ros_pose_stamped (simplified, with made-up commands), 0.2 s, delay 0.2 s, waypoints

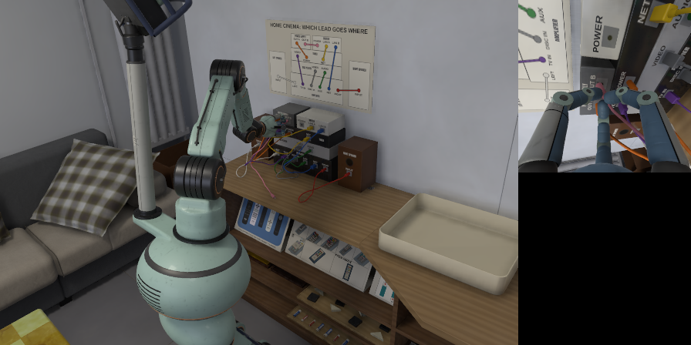R 660 307 238, 97 10 -21, -23 34 -91, 3, tips 0 -12 144, 7 4 136, -9 3 136. Base. Camera -662 -915 923, 61 65 -45, 70 -71 -7
pose: {position: {x: 0.6596, y: 0.3069, z: 0.2383}, orientation: {x: -0.469, y: 0.620, z: -0.329, w: 0.537}}
gripper: {position: 0.0035}
thumb: {thumb_x: 0.0000, thumb_y: -0.0121, thumb_z: 0.1445}
index: {index_x: 0.0070, index_y: 0.0036, index_z: 0.1361}
middle: {middle_x: -0.0088, middle_y: 0.0030, middle_z: 0.1360}
base: {forward: 0.0000, left: 0.0000, turn_left: 0.000}

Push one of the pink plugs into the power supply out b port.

pose: {position: {x: 0.6546, y: 0.3071, z: 0.2384}, orientation: {x: -0.470, y: 0.622, z: -0.327, w: 0.534}}
gripper: {position: 0.0001}
thumb: {thumb_x: 0.0000, thumb_y: -0.0141, thumb_z: 0.1451}
index: {index_x: -0.0034, index_y: 0.0008, index_z: 0.1296}
middle: {middle_x: 0.0029, middle_y: -0.0007, middle_z: 0.1297}
base: {forward: 0.0000, left: 0.0006, turn_left: 0.000}
